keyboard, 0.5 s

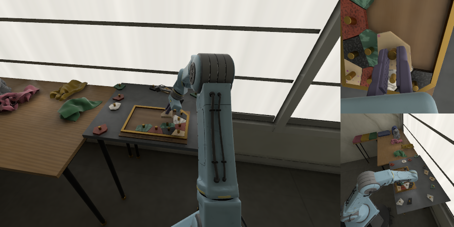R -16 531 663, -48 88 -7, -15 0 99, 12. Base. Head -27 40. Camera 1446, 0 64 77, 100 0 0

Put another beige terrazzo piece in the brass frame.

> a2 f17 s2 q1 x4
